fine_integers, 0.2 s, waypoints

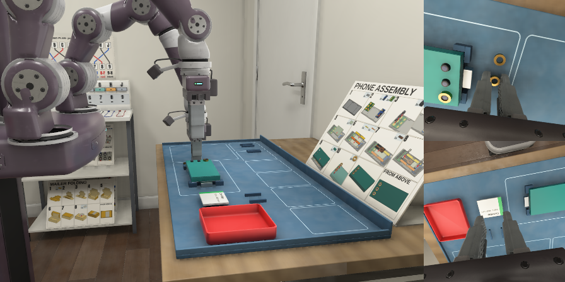R 376 -179 174, 0 0 -100, 1 100 0, 28. L 415 116 22, 0 0 -100, 1 100 0, 15. Base. Camera 274 -927 324, 18 96 -22, 98 -18 -1
37588,-17919,17351,124,31387,7,2800,41521,11642,2175,166,31403,65,1490,0,0,0

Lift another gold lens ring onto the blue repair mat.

37582,-17933,17352,124,31388,4,2800,41515,11642,2186,170,31394,71,2990,14,3,4
